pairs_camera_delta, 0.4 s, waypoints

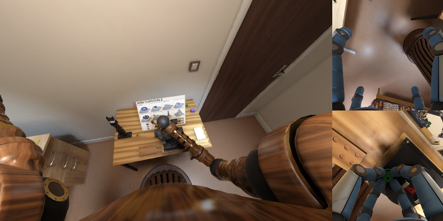R -19 223 917, 0 54 84, 100 -7 5, 23, tips 0 -21 178, 22 0 178, 0 21 179, -21 0 177. L -661 472 367, 0 54 84, 19 -82 53, 195, tips 0 110 179, 110 0 179, 0 -110 179, -110 0 179. Base. Camera 988, 0 -55 -84

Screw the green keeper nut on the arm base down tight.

R: position x=+0 y=+0 z=+0 rotation rx=+0.1 ry=-23.3 rz=-35.9 grip=+3 thumb thumb_x=+0 thumb_y=-1 thumb_z=+0 index index_x=+1 index_y=-1 index_z=-1 middle middle_x=+0 middle_y=+1 middle_z=-1 ring ring_x=-2 ring_y=+0 ring_z=+0 | L: position x=+0 y=+0 z=+0 | base forward=+0 left=+0 turn_left=+0.0
